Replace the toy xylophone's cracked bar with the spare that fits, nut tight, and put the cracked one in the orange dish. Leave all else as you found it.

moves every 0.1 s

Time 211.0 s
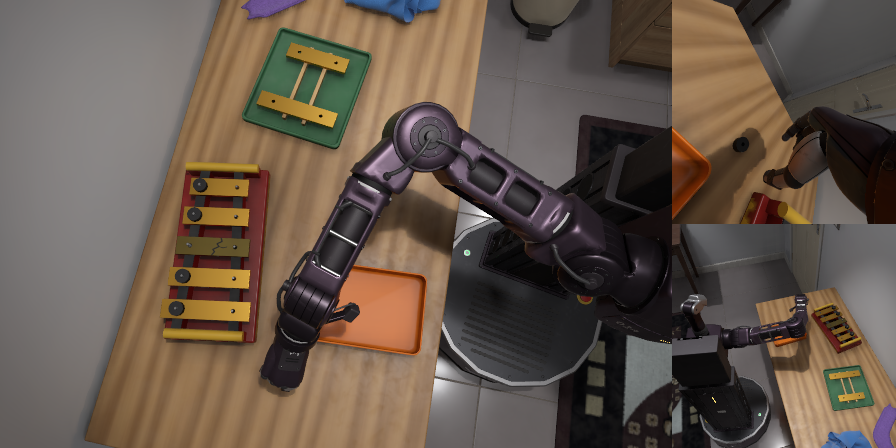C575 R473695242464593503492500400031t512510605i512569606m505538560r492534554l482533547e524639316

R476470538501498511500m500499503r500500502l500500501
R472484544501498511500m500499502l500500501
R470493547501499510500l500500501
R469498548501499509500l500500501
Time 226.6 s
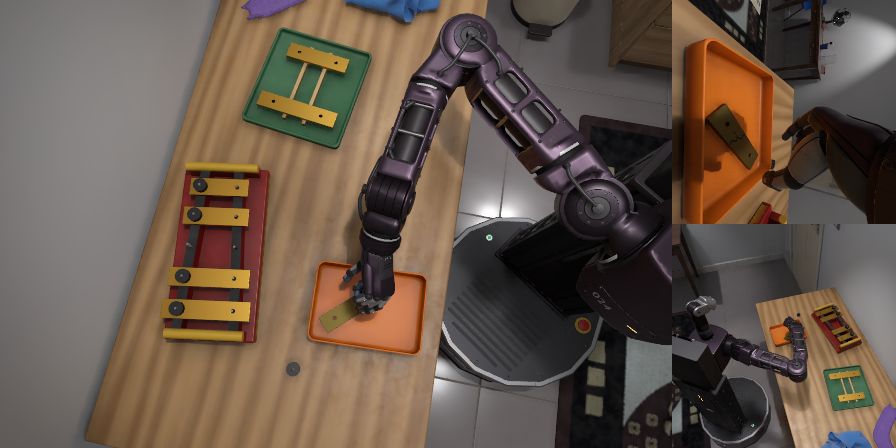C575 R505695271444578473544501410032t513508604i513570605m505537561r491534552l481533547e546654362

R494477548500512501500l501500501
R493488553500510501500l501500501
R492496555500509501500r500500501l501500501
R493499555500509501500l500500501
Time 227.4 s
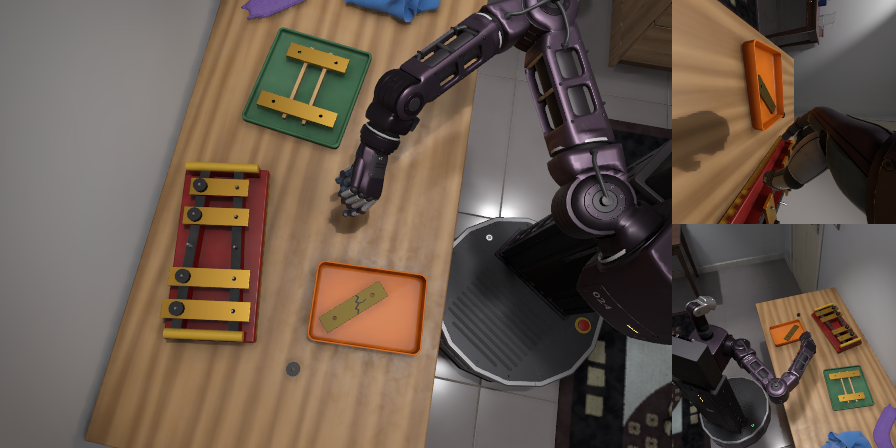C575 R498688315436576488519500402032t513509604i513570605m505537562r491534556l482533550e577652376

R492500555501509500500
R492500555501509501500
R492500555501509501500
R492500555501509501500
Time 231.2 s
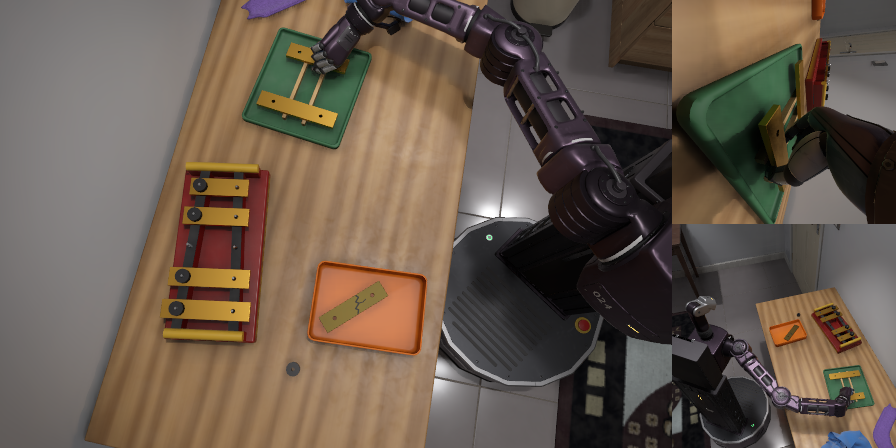C575 R484715398435573522468500405021t513515605i513561605m505537562r491534556l482533550e572675374

Ri500495500
Rt500501500i500499500
Rt500509499i500493498r500500499
R500500499t501516497i502487496m500500497r500500497l500500498
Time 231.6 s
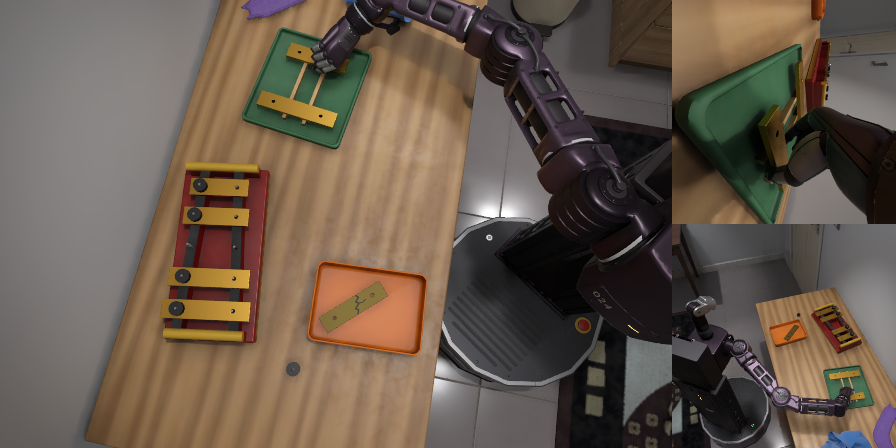C575 R484715398435573522468500405019t513515605i513558605m505537562r491534555l482533550e572675374

Rt501520495i502482494l501500498
R500498499t501518496
R500493498t501519496m500500497r500500498l501501498
R500487498i503482495r500500498
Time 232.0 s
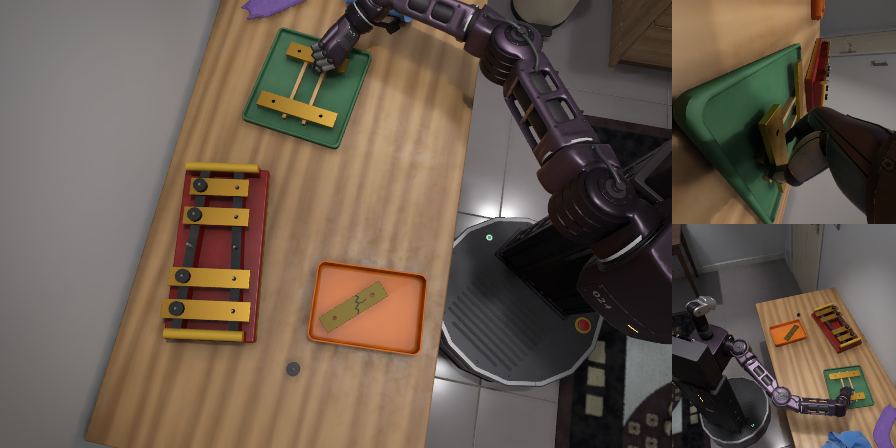C575 R484714398435573522468500405018t513516604i512557605m506537559r491533553l482533547e572675374

R501479498m500500497r500500498l500500498
R501473498m500500497r500500498l500500498
R501464498e500479503
R500457498i502482494m500500498r500500498l500500498
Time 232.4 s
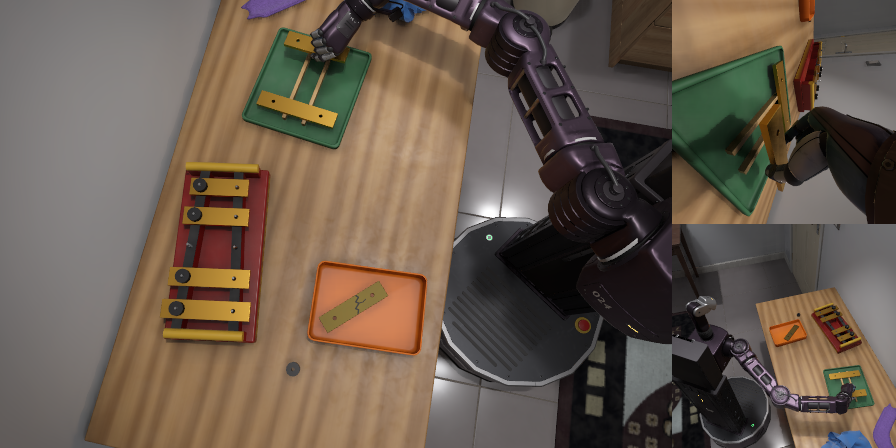C575 R484703398435573522468500405018t513517605i513558605m506537555r492533550l482534545e573670375

R500453498
R500455498m500501498r500501498l500501498
R500464499
R500474499
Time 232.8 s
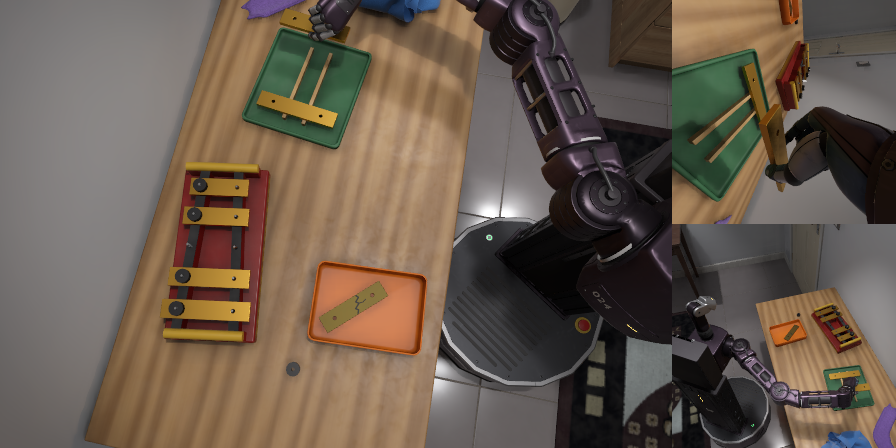C575 R484687398435573522469500405018t513517605i513557605m506538553r492534548l482535543e572661375

R501486499
hold
R501498498r500501499
hold
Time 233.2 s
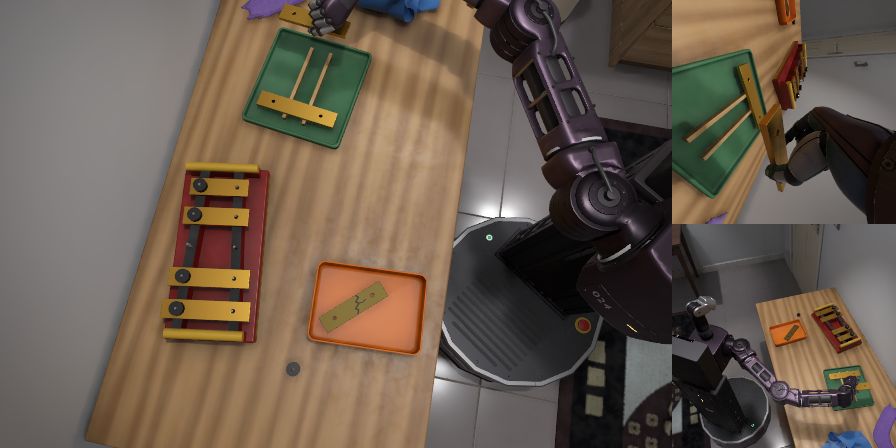C575 R484685398435573522469500405018t513516605i513557605m506538553r492535547l482535543e572659375

hold
hold
B500500501
B504502508
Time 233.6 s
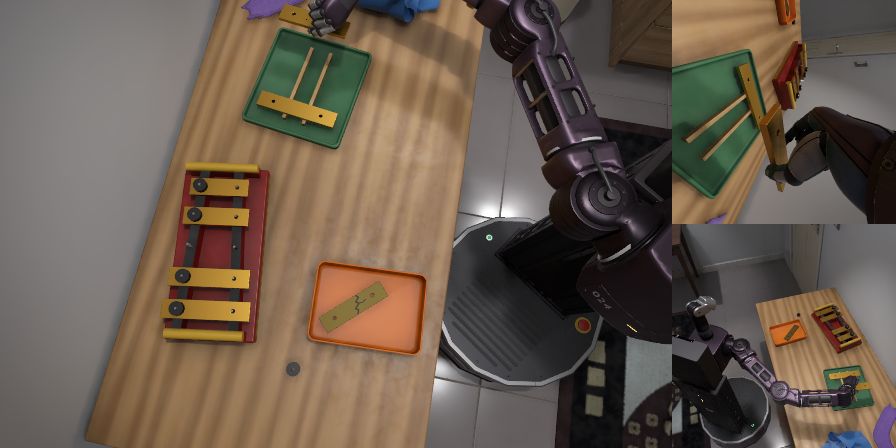C575 R484685398435573521469500405018t513516605i513557605m506538553r492535547l482535543e572659375

B511505523
B519509539
B526512553
B531515563
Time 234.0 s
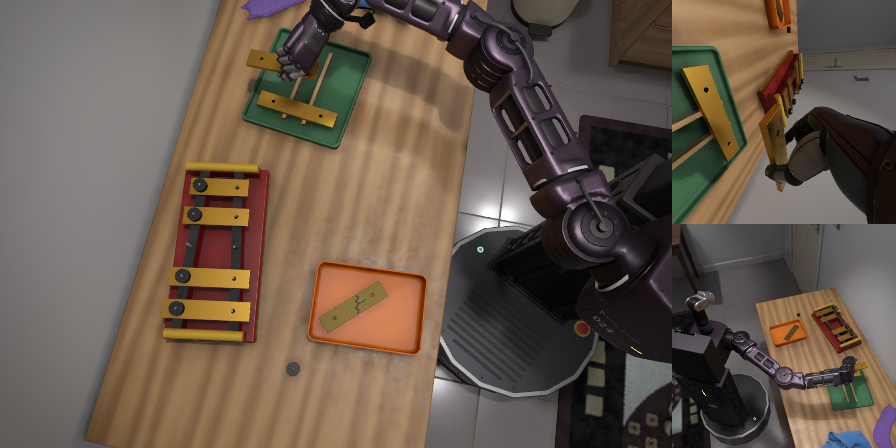C575 R467685368433573513481500402018t513516605i513557605m506538553r492535547l482535543e560659361

B533516568
B534517571
B533517569
Rt499519495r500501500 B529515561
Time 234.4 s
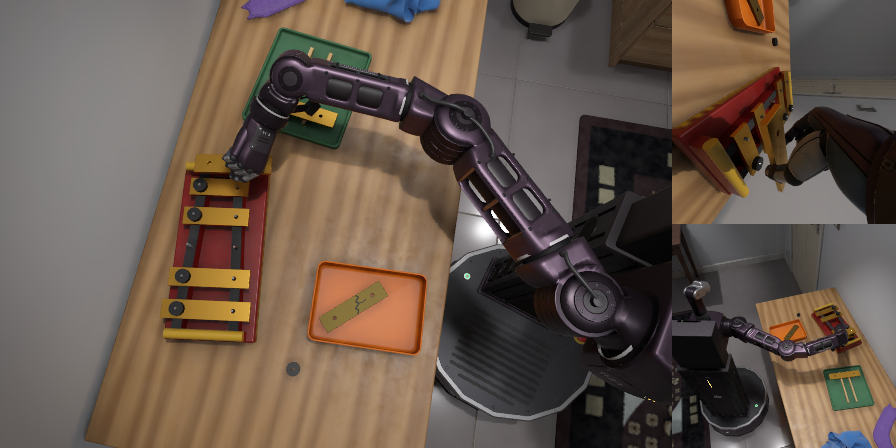C575 R449685318431573499501500400018t513516605i513557605m506538553r492535547l482535543e542659330

B524512551
B517508536
B510504520
R501499501
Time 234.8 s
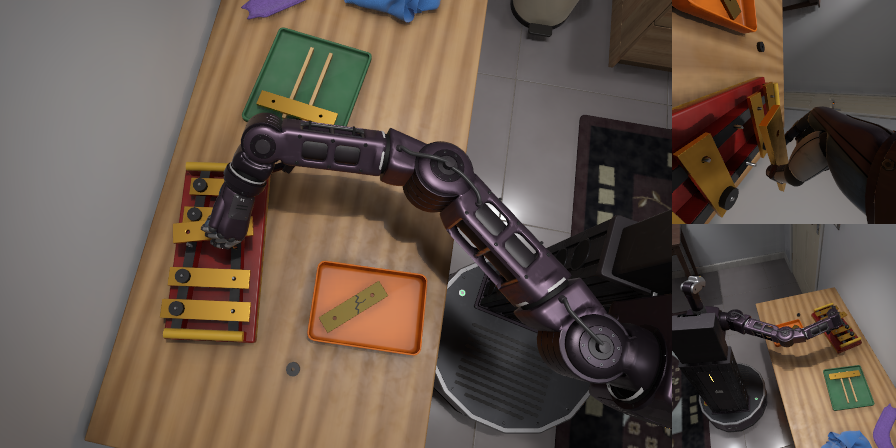C575 R444685294432573493510500401018t512517604i513557605m506538553r492536547l482535543e534659310

hold
hold
hold
hold
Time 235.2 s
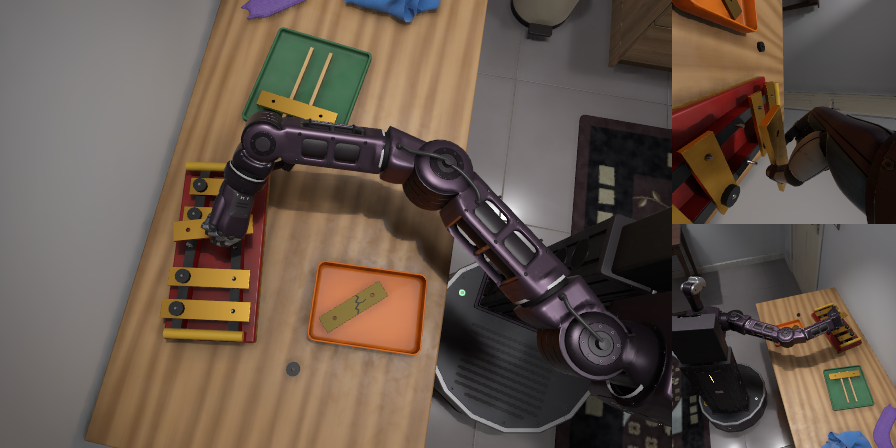C575 R444685295432573493510500401018t512516604i513557605m506538553r492536547l482535543e534659310

hold
hold
R496500494500502500500
R491504489500505500500
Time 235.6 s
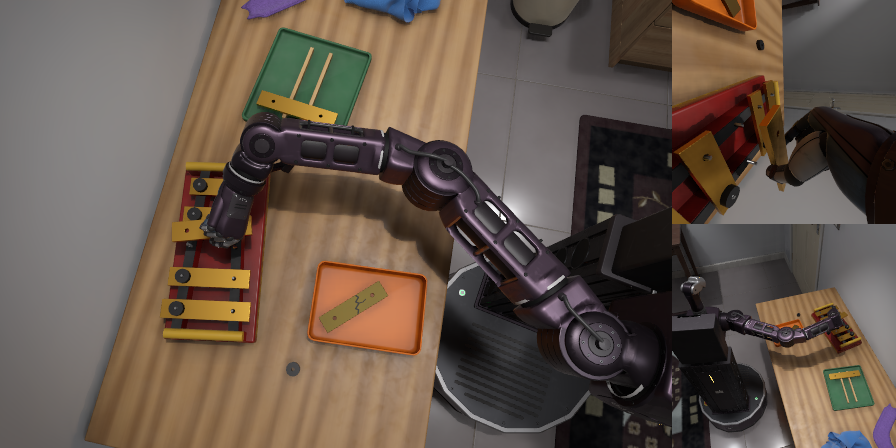C575 R443685294432573494509500400018t512516604i513557605m506538553r492536547l482535543e534659310

R488514486500508500500
R490522488500509501500
R495523492500507501500
R500517496500504500500
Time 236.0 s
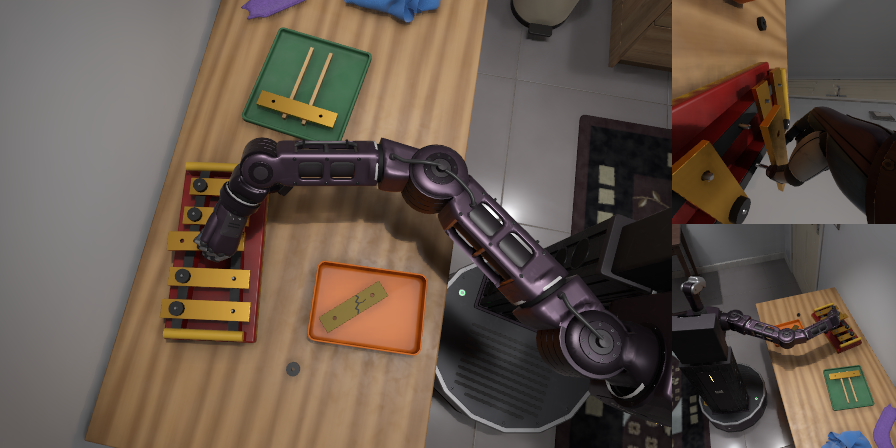C575 R439694290431573501498500400018t512516604i513557605m506538553r492536547l482535543e534663310

R502509498
R501502499
hold
R501498499
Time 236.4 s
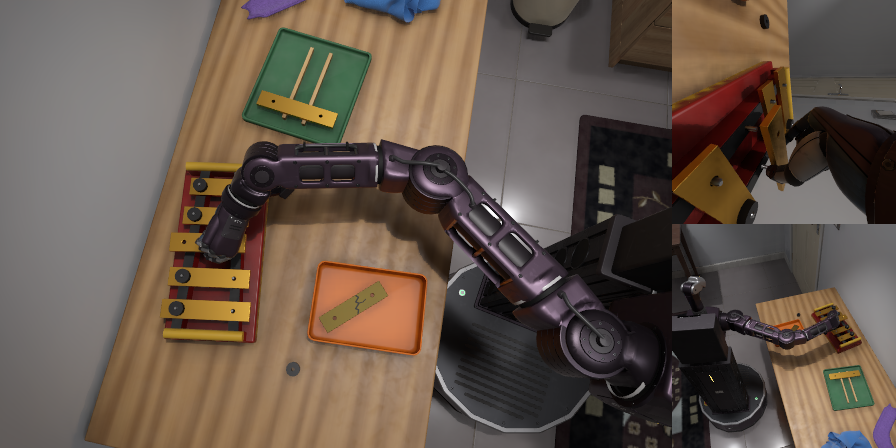C575 R439695290432573501498500400018t512516604i513557605m506538553r492536547l482535543e534664310

Rt502518496i503483495
R502500499500501501500
R501502498500501502500
R501503498499501502500
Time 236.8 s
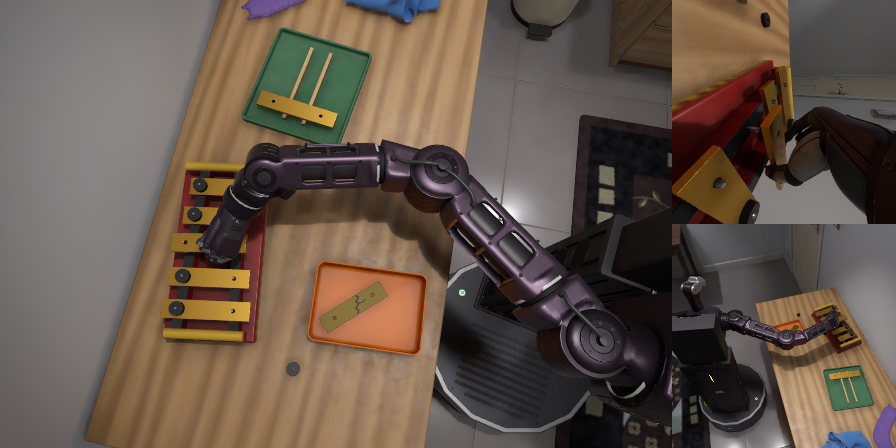C575 R439696290430572502497499400019t513516605i514557605m506538553r492536547l482535543e534664311

R501503498499501502500
R502504499
R502504499
R501504499
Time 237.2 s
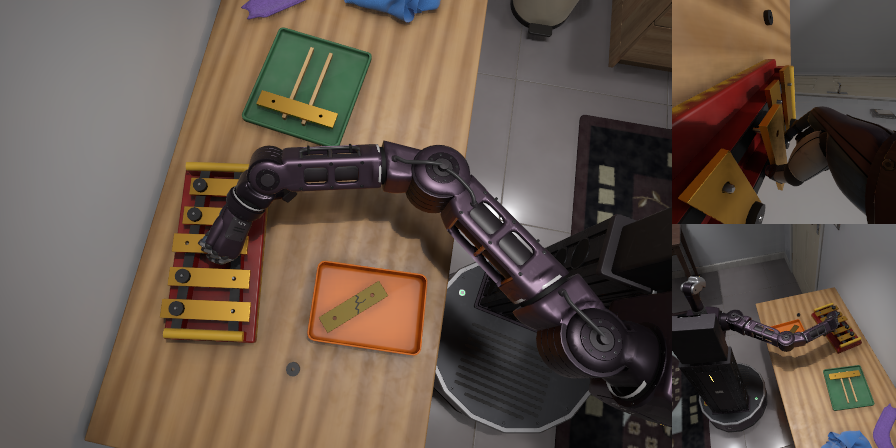C575 R439698290430571502496498400019t513516605i514557605m506538553r492536547l482535543e535666311

R501504498
R501504498
R501504498
R501504499
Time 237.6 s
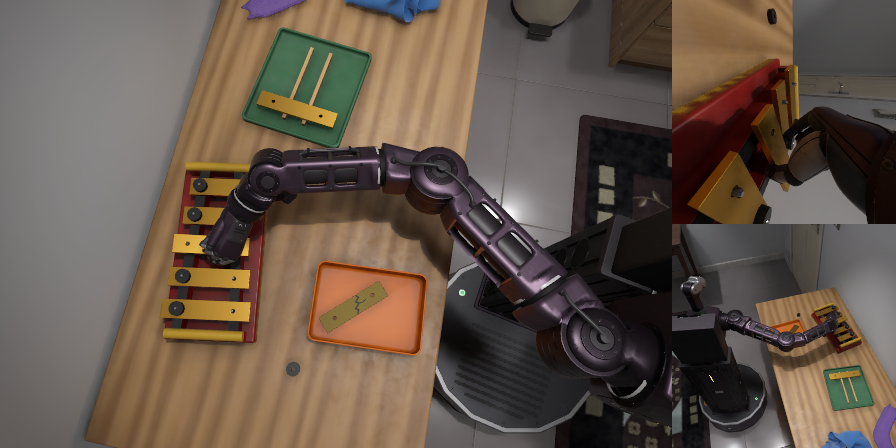C575 R439700290430571502496498400019t513516605i514557605m506538553r492536547l482535543e535667311

R501504499
R502504499
R502504499
R501504499
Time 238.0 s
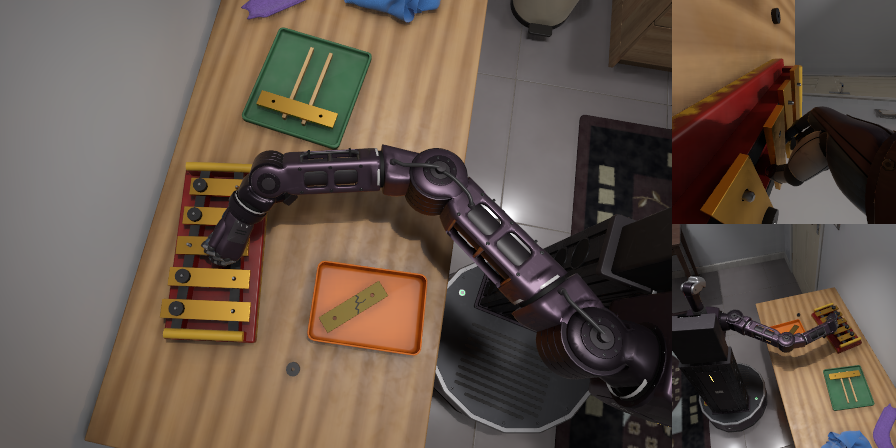C575 R439703290430571502496498400019t513516605i514557605m506538553r492536547l482535543e535669311

R501504498
R501503498
hold
R501501499t502519495
hold
R501499499
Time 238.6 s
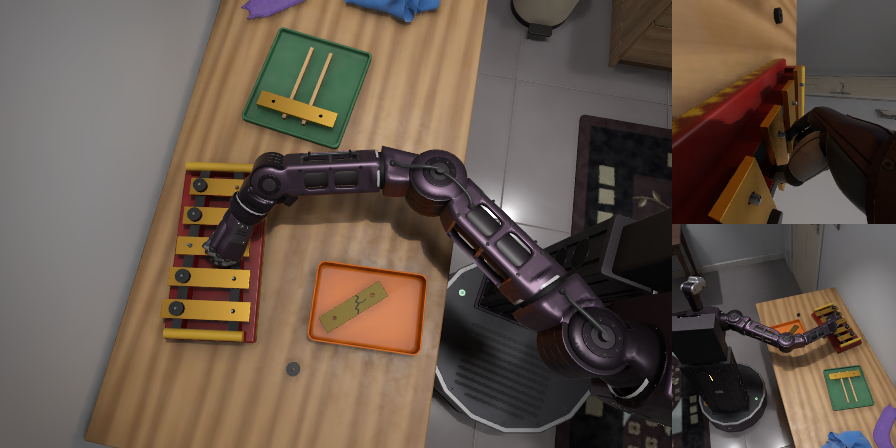C575 R439704290429571502496498400018t512517604i514558605m506538553r492536547l482535543e535670311

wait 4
Rt503518496
Rt503516497i501485496
R501500499500500499500t501507499i500494499
R501500499500500498500t500499500i500501500
R500499499500500497500t500497500i501503500
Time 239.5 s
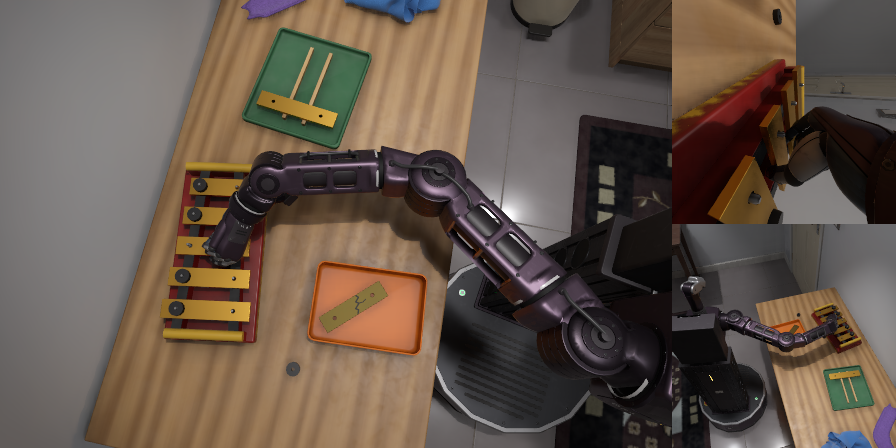C575 R439704290430572501496498400020t512516605i513559606m506538553r492536547l482535543e535669311

R500498498500500497500t500495500i501504500
R500492498t500494500i500508500m500499504r500500501l500500502
R501483498t500496500i499507500m500500505r500498505l500499502
R504473495501499499500t501499500i499504500m500500505r500499504l500498505
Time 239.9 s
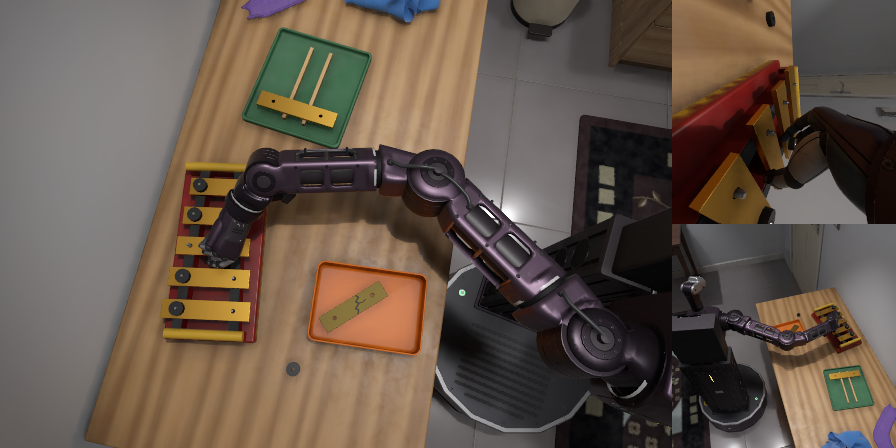C575 R439700290433574501496498400029t512510605i514567606m506537556r492535550l482534544e534667310

R509468488501496499500t500501500m500500505l500499503
R517471475500493499500i499500500m500499504r500498503
R526478463500491498500t500501500m500499504r500498503l500500501
R532487454501490497500l500500501
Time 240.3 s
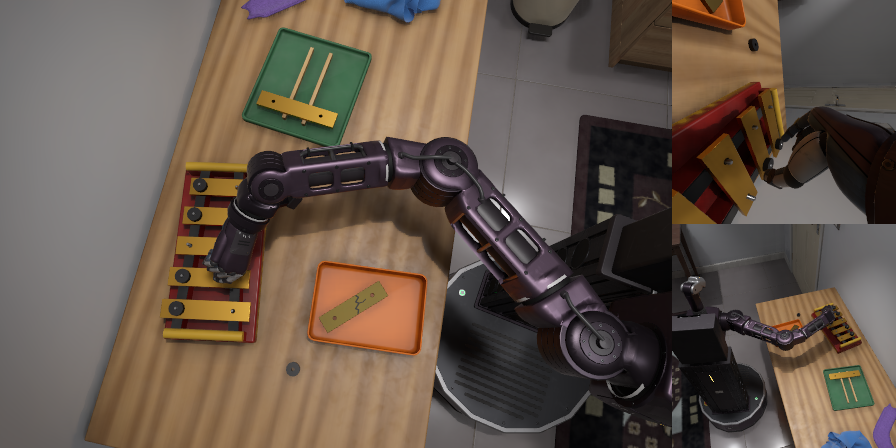C575 R445690282434575497504499400028t512511605i513567606m506537561r492533553l482533547e537661312

R534493451501490498500l500500501e512488508
R534498450500490498500r500501502l501500503
R534499450500491498500
R534500450500491498500l500500501
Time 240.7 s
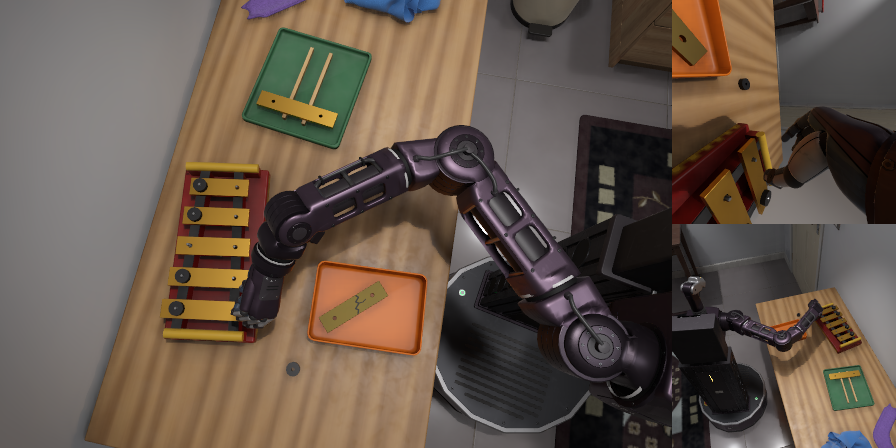C575 R460688261437577489518500402028t512511605i512567606m506536562r492534556l482533550e541657315

R534502450500491497500
R533509452500490497500
R531517454500488497500l500499500
R526529462501488497500
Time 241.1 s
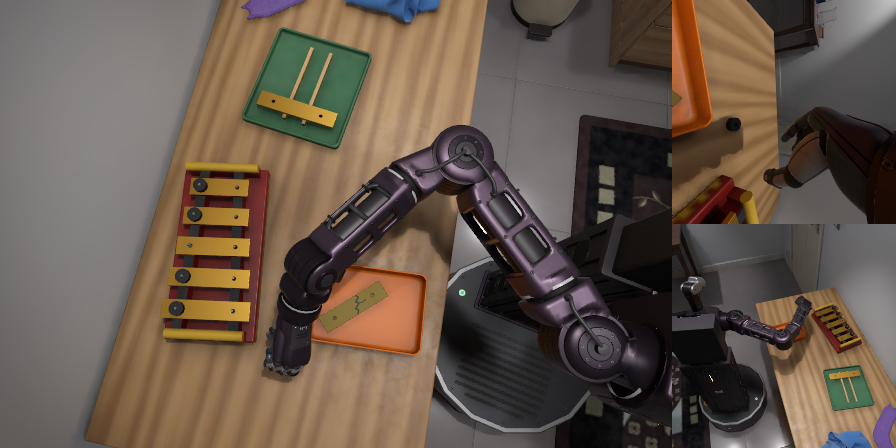C575 R473693243442579481531500405028t512511605i512567606m506536562r492534556l482533550e540655315

R519538471501489497500
R511537483500492498500
R505528492500495499500
R502517498
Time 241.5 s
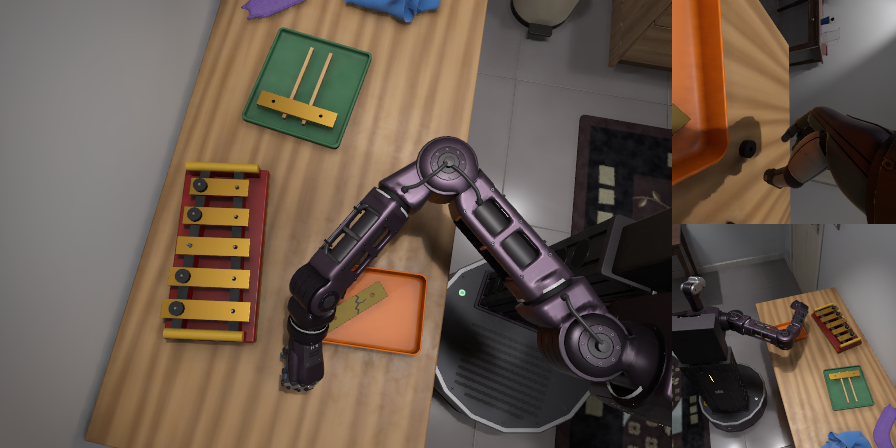C575 R477705237446581476540500408028t512511605i512567606m506536562r492534556l482532550e537660313

R502507499
hold
hold
hold
R499507499
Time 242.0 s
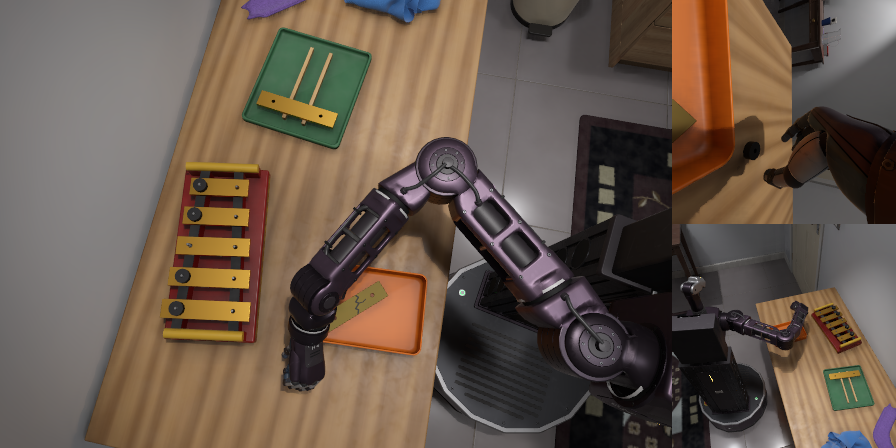C575 R477707237446581476540500409028t512511605i512567606m506536562r492534556l482532550e537660312

R499515498
R499519498e497504498
R500518498
R500516499
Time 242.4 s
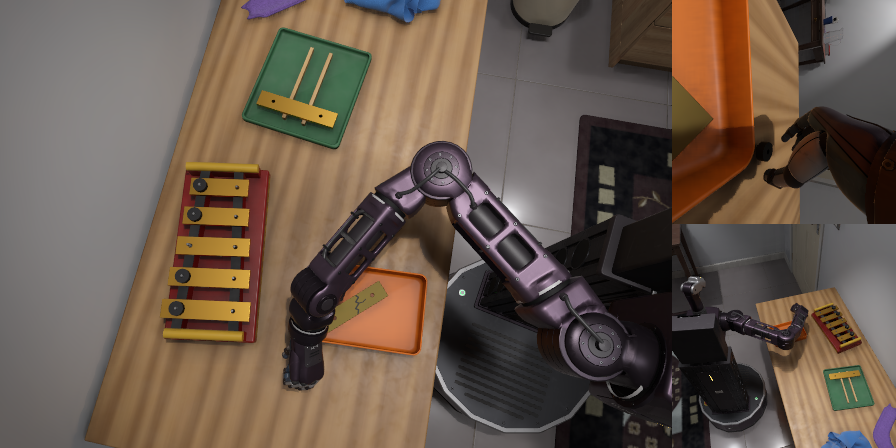C575 R477714237446581476540500408028t512511605i512567606m506536562r492534556l482532550e536662312

R501513499
R501508499
hold
hold
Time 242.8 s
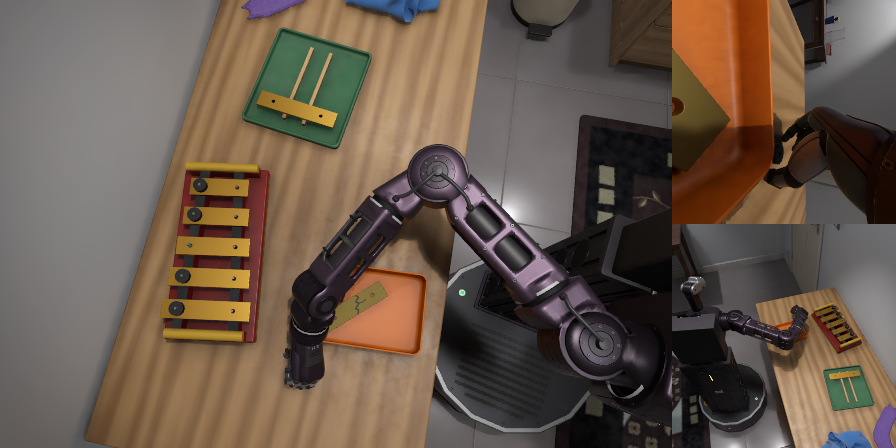C575 R477717236446581476540500409028t512511605i512567606m506536562r492534556l482532550e535663311

hold
Rt500505500i500495500
hold
Rt500505500i500494500
Rt500504500i500494500
Rt500504500i500494500
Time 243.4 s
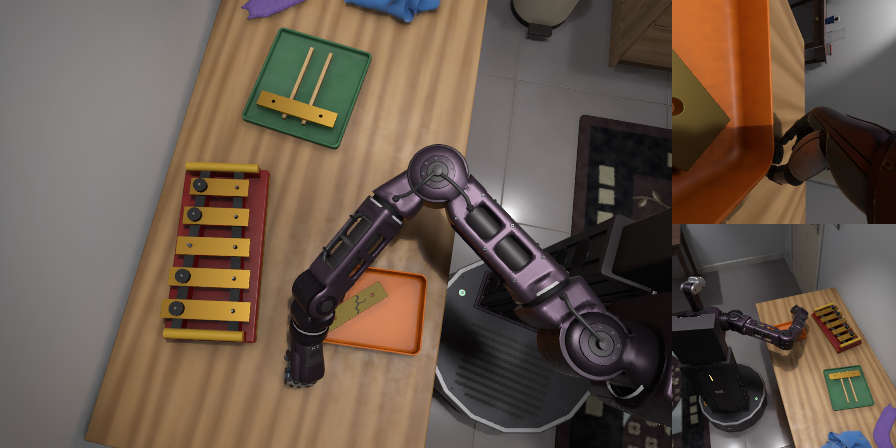C575 R477717236446581476540500409019t513516605i513561606m506536562r492534556l482532550e535663311

Rt500504500i500493500
Rt500505500i500493500
Rt500505500i501493500
Rt500501499i500497499
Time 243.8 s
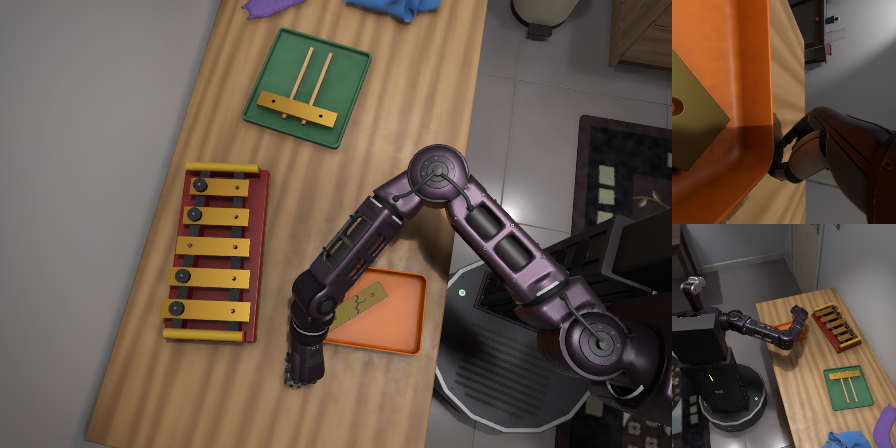C575 R477717236446581476540500409013t513520605i512555606m506536562r492534556l482532550e535663311

Rt500507498i501492497m500500499r500500499
Rt501513496i502487495m500500497r500500497l501501498
Rt502517496i503485495
R500495499m500500497
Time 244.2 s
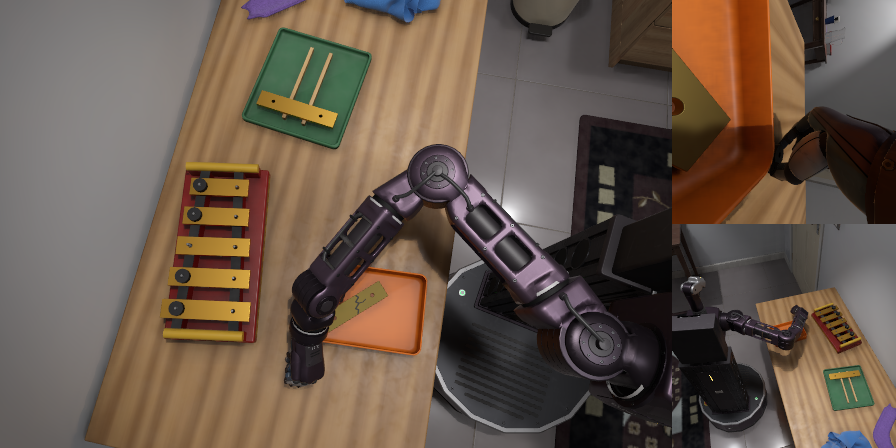C575 R477717236446581476540500409012t513520604i513553605m506537560r492534554l482533548e535663311

R500486499m500500497r500500498l500500498
R500475499500502500500t501515496r500500498
R500466500500506500500m500500497r500500498l500500498
R496458504500511500500
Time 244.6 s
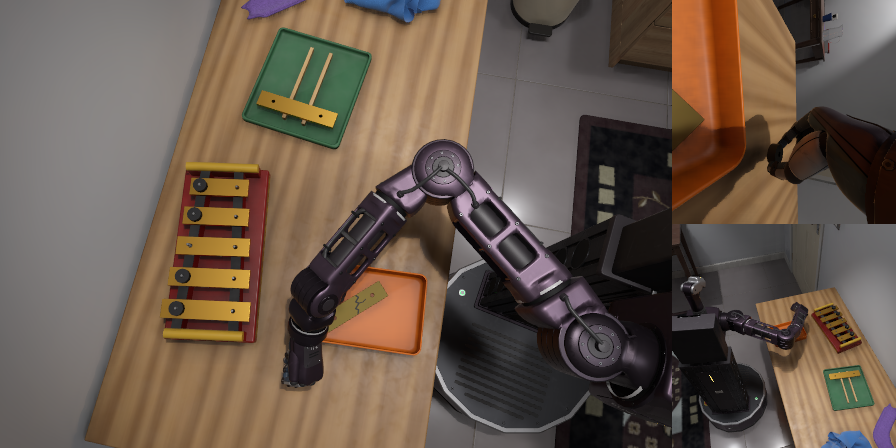C575 R476709237445581478537500407011t513521604i514553605m506537557r492534551l482533546e536659312

R491452510500516500500t502515496m500500497r500500498l500501498
R483455518500518500500
R475463528500519500500
R468476535500518500500i501485495m500501498r500501498l500501498
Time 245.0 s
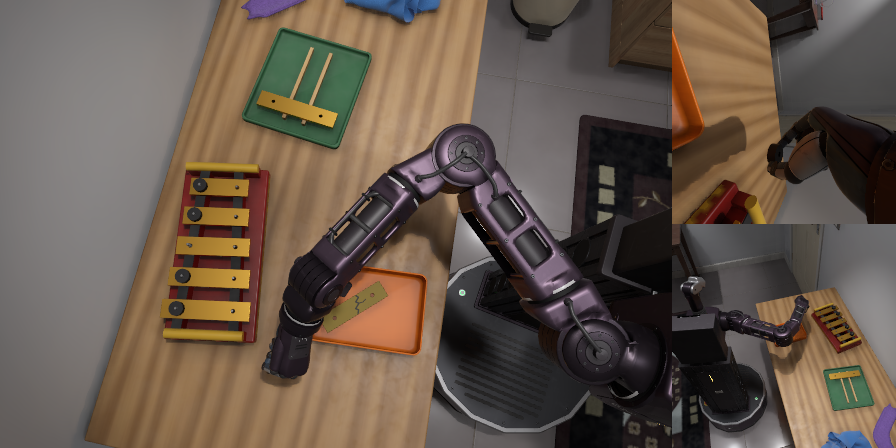C575 R470692244442581491515500401011t513521604i514553605m506537554r492534550l482534544e540650313

R464487539500517501500e499493498
R463495540500516501500
R463498542500516501500
R463500542500515500500r499501499
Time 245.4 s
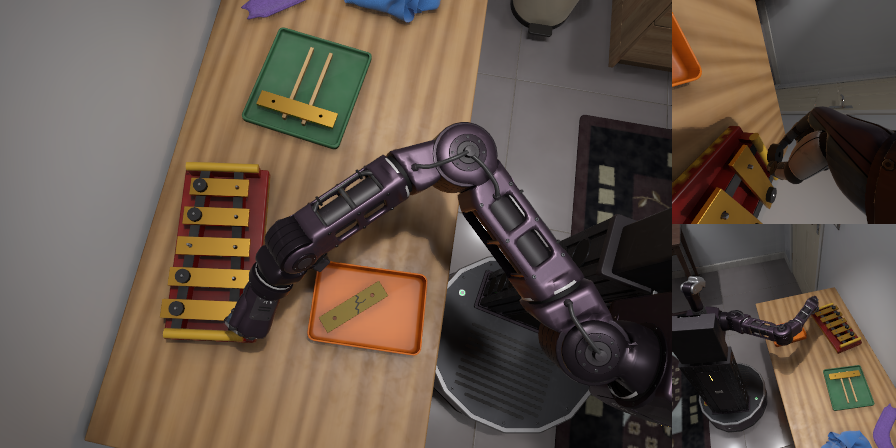C575 R455688260442581504493499400012t513521604i513553605m506538552r492535548l482535543e539648312

R462500542501515500500
R462501541501515500500
R462501541501516501500
R464504540501516501500
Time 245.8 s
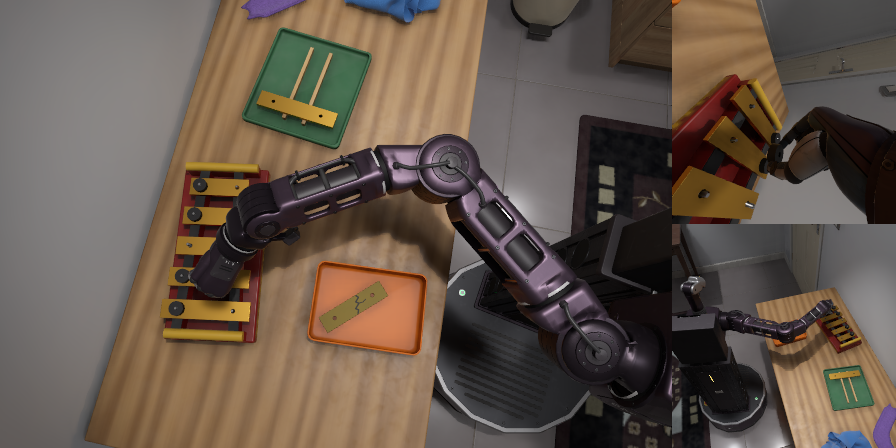C575 R440689277444581515473499404012t513521604i513553605m506538552r491535547l482535543e533651309

R465507538501516501500
R472512530501514501500
R483515517501509501500
R493513507
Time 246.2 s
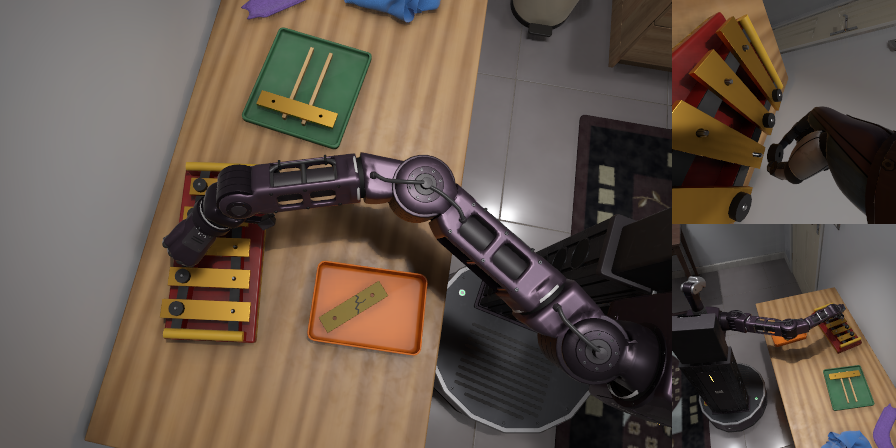C575 R429693290448581525456499410012t513521604i513553605m506538552r491535547l482535543e527655303

R499507501501502500500
hold
R501500498
hold
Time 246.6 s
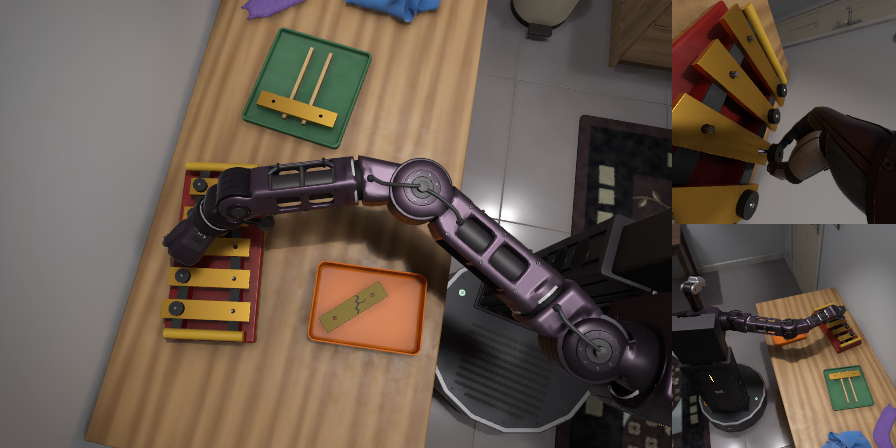C575 R428695291448581527454500411012t513521604i513553605m506538552r491535547l482535543e526656302

hold
R500501498
R500503498
R500505498
R501506499
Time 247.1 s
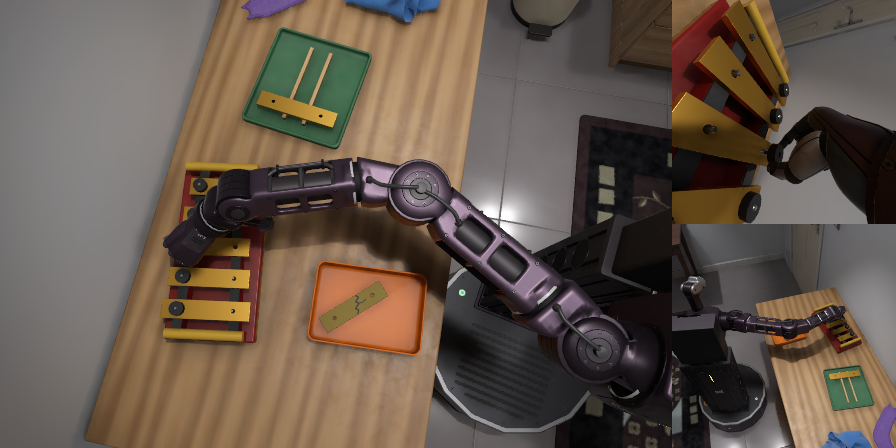C575 R428696290448581527454500411012t513521604i513553605m506538552r491535547l482535543e526656302

R501506499
R501506499
R501505499
R501505499
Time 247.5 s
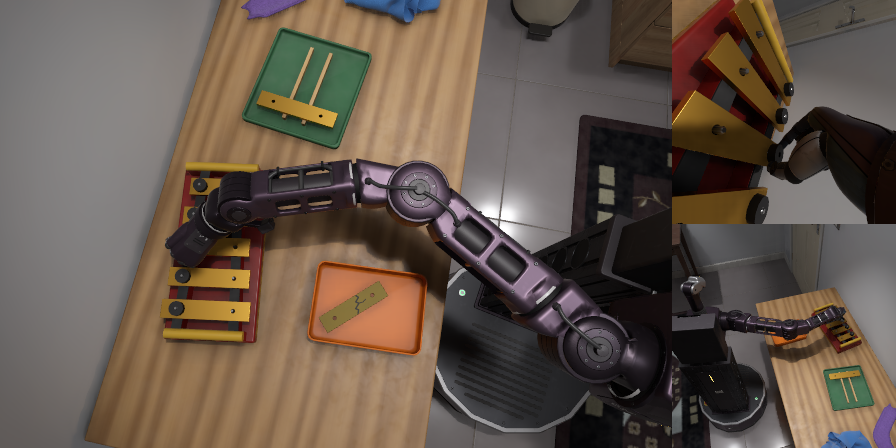C575 R428699291448581527454500411012t513521604i513553605m506538552r491535547l482535543e526657302

hold
R501499499
hold
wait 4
R501500499500501500500
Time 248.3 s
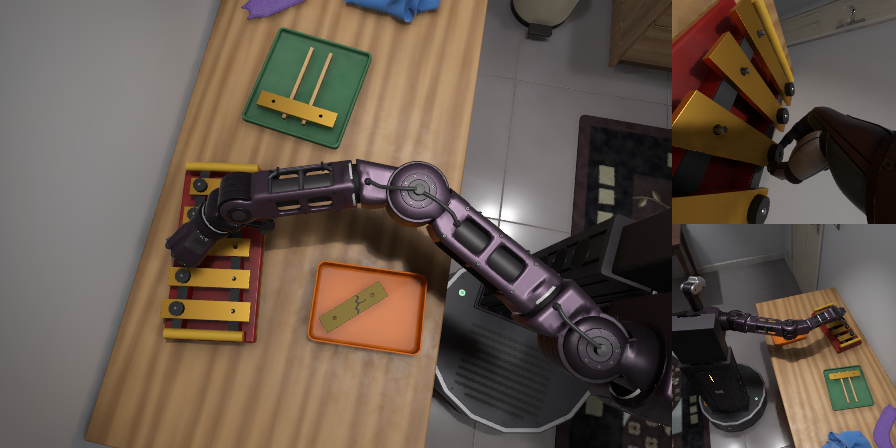C575 R428699291448581527454500411012t513521604i513553605m506538552r491535547l482535543e526658302

R501499498499508498500
R500499498497518495500
R498498498492532491500
R497498498487543488500
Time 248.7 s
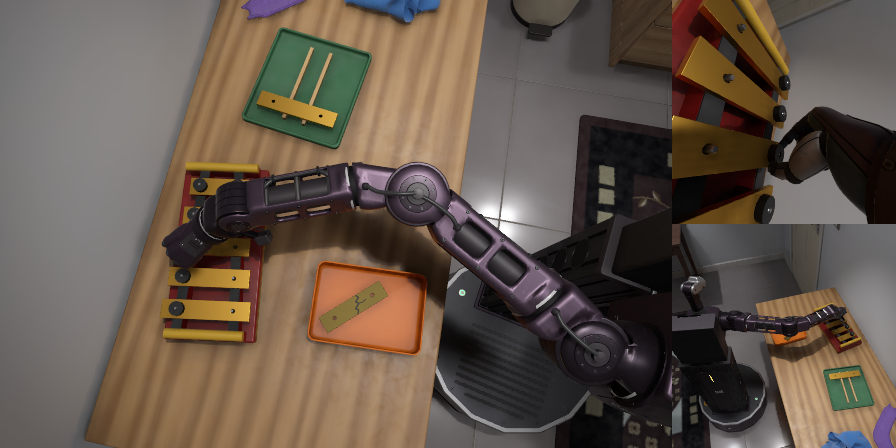C575 R428699291460586533435500424012t513521604i513554605m506538552r491535547l482535543e524652300

R496498499482548487500
R497498501478551489500
R498498502475551493500
R499499503474552497500
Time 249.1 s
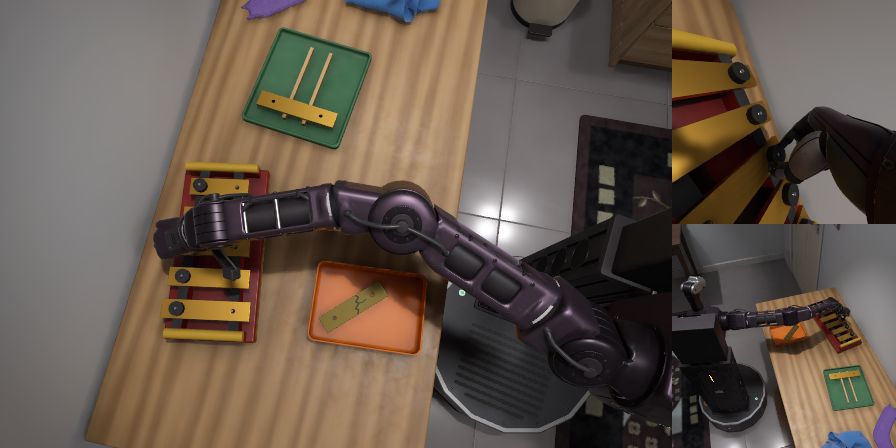C575 R427699291495597522402499480012t512521604i513554605m506538552r491535547l482535543e518647290

R501499503474552501500
R502499503475551505500e499490493
R503500502476550510500
R504500501479550513500
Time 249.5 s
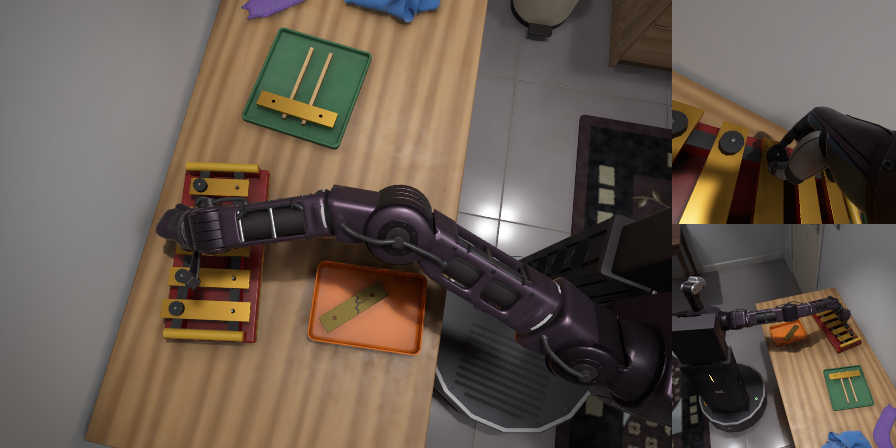C575 R427699292494599489412499548012t512521604i513553605m506538552r491535547l482535543e518643287

R505500500483548515500
R505501498487548516500e495479475
R505501496491551516500
R504501495494552515500
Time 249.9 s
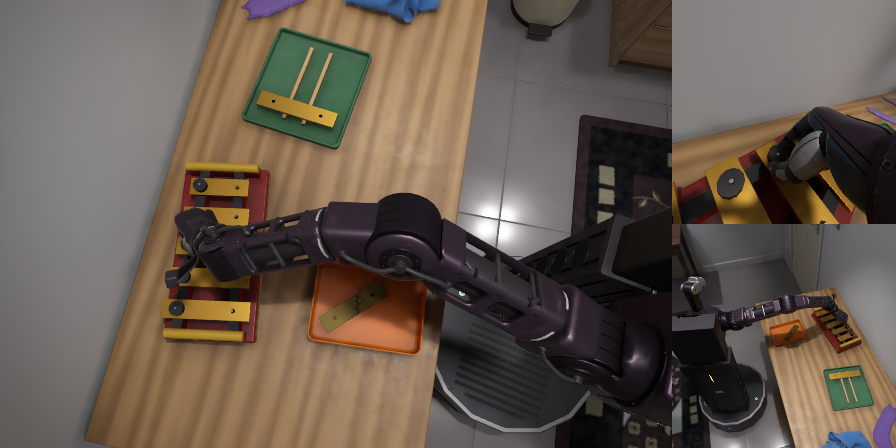C575 R428699292464592485460499592012t512522604i513554606m506538552r491535547l482535543e517634279

R502501494497548511500
R501500494499541507500t504513497r500501500
R501501495500534504500
R501501497500523502500
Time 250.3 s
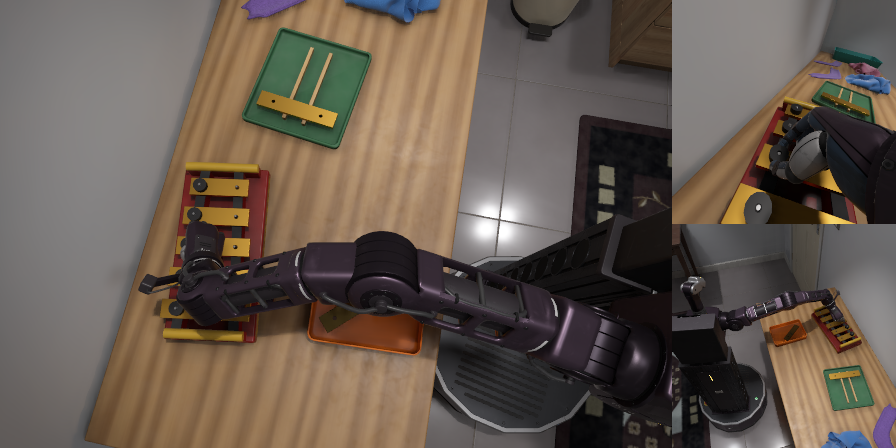C575 R428699291452587509517499599011t511523604i512556606m506538552r491536547l482535543e511642269

hold
R501500499
hold
hold
